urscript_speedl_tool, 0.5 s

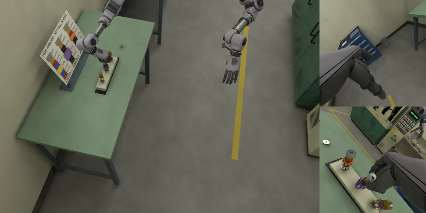R -338 1513 1228, 0 100 0, 99 0 13, 24, tips 15 26 125, 22 65 126, 5 65 125, -11 40 66, -27 38 59. L 462 1372 1023, 0 100 0, 23 0 97, 96, tips 15 12 123, 26 -105 124, 5 -106 125, -16 -106 122, -40 -102 103. Base. Camera 1677, 3 87 50, 100 -3 0

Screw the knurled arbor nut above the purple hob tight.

speedl(in_tool([-0.001, 0.002, 0.002, 0.00, 0.00, 1.51]), a=5) # right
rq_move(235) # right
set_thumb([0.002, 0.014, -0.005]) # right
set_index([-0.002, -0.007, -0.002]) # right
set_middle([0.000, -0.006, -0.002]) # right
set_ring([0.000, 0.000, -0.008]) # right
set_little([0.000, 0.000, -0.008]) # right
speedl(in_tool([0.000, 0.000, 0.000, 0.00, 0.00, 0.00]), a=5) # left
rq_move(0) # left
set_thumb([0.000, 0.000, 0.000]) # left
set_index([0.000, 0.000, 0.000]) # left
set_middle([0.000, 0.000, 0.000]) # left
set_ring([0.000, 0.000, 0.000]) # left
set_little([0.000, 0.000, 0.000]) # left
set_base([0.000, 0.000, 0.000])
